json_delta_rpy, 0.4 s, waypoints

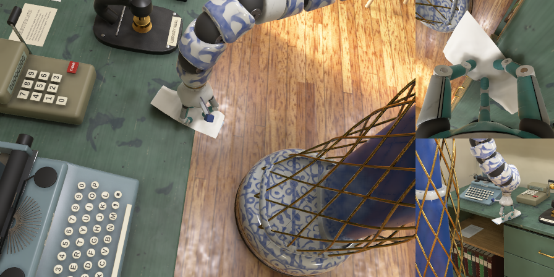R 558 -30 797, -10 0 -99, 99 0 -10, 37, tips 0 -26 147, 23 13 146, -23 13 146. Camera 575 457 1664, -6 -43 -90, -99 -11 12

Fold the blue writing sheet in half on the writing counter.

{"arm": {"position": {"x": -1.1, "y": -0.2, "z": -2.7}, "rotation": {"roll": 0.0, "pitch": -6.6, "yaw": 0.0}, "thumb": {"thumb_x": 0.0, "thumb_y": 0.1, "thumb_z": 0.0}, "index": {"index_x": 0.8, "index_y": 0.6, "index_z": 0.8}, "middle": {"middle_x": -0.5, "middle_y": 0.2, "middle_z": 0.7}}}
